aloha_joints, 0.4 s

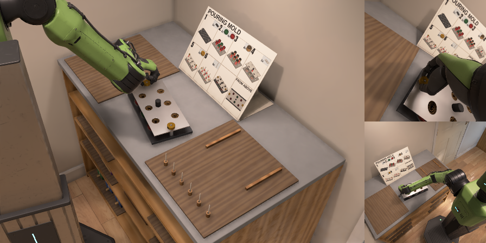R joints -11 38 86 -70 88, 352 -510 66, 0 -1 -100, 19 -98 1, 21, tips 15 29 123, 23 64 124, 5 65 123, -9 40 61. Torso joints 936. Base. Camera -946 -198 1120, 68 -25 -69, -33 -94 1
[-0.190, 0.665, 1.498, -1.230, 1.537, 0.22, 0.015, 0.029, 0.123, 0.023, 0.064, 0.124, 0.005, 0.065, 0.123, -0.009, 0.040, 0.061, 0.936, 0.000, 0.000, 0.000]

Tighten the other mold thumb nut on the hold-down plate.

[0.109, 0.570, 1.219, -1.652, 2.013, 0.06, 0.019, 0.064, 0.107, 0.021, 0.050, 0.119, 0.005, 0.050, 0.118, -0.009, 0.041, 0.057, 0.937, 0.000, 0.000, 0.000]
